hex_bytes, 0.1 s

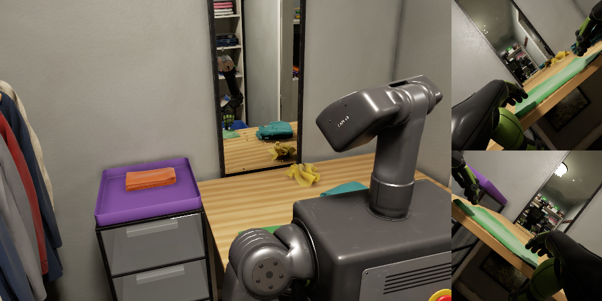R 268 773 896, -31 75 59, -35 -67 66, 81, tips 15 0 125, 21 95 125, 4 96 125, -13 96 122, -28 96 107. L 74 770 855, 4 74 67, -5 67 -74, 82, tips 15 1 124, 21 -95 125, 4 -95 125, -13 -96 121, -27 -96 107. Base. Camera 1580, -2 40 92, 100 6 0

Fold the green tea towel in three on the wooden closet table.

7EA86B7CD8BC7E382E30180282E8077FF7E28078007EA8008007D58007FD7F480A7EB78C7C97447EB7D0370800800800800800800800800800800800800800800800800800800
